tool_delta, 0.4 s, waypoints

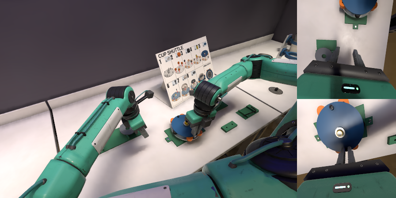R 202 551 447, -1 100 0, 92 1 40, 9. L -21 523 432, 32 94 13, 39 0 -92, 44. Base. Camera 1471, 0 64 77, 100 0 0

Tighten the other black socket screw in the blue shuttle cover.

R500500500499500575498 L500500500 B500500500
